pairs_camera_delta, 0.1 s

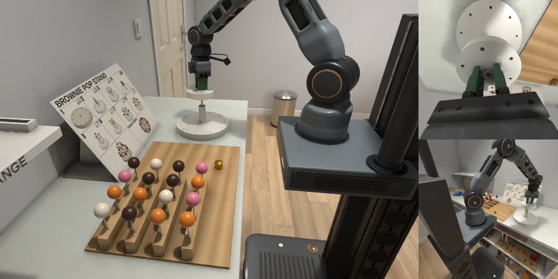R -31 -213 1055, 0 86 51, 26 49 -83, 23. Base. Camera 539, -1 -86 -50

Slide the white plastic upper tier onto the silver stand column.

position x=+1 y=+3 z=+2 rotation rx=-0.3 ry=+0.3 rz=-0.2 grip=-23 | base forward=+0 left=+0 turn_left=+0.0
